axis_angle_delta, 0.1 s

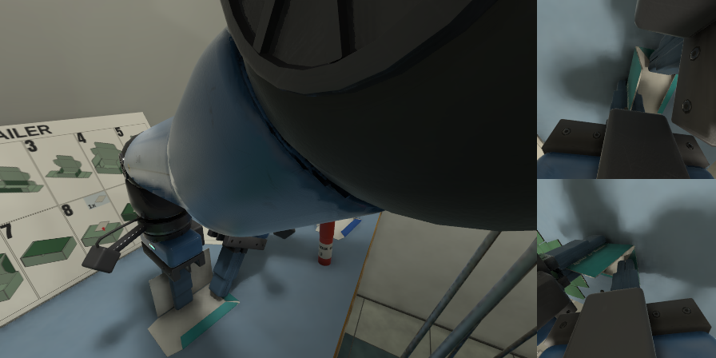R 367 153 17, -9 54 -83, 13 -82 -55, 0. L 392 210 13, 0 0 -100, -99 -15 0, 4. Base. Camera 70 285 321, 73 -58 -35, -63 -78 -2

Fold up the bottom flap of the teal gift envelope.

right position: 0.1 0.0 -1.2; rotation: -0.62 -0.55 -0.57 0.1; gripper: 0.5
left position: 0.1 0.1 -0.1; gripper: 0.0
base: 0.0 0.0 0.0
